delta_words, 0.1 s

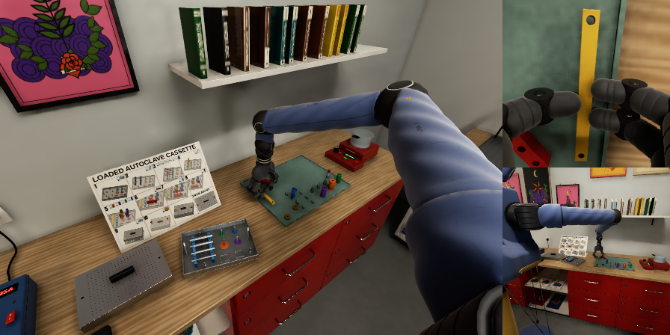R 52 725 792, 0 100 0, -82 0 -58, 7, tips 0 -16 158, 15 13 160, -15 13 160. Base. Camera 756, 0 59 81, 100 0 0

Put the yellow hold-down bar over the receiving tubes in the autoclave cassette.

R left 23 up 26 near 26 cw 1 close 7t500504499i500498499m500498499 B500500500
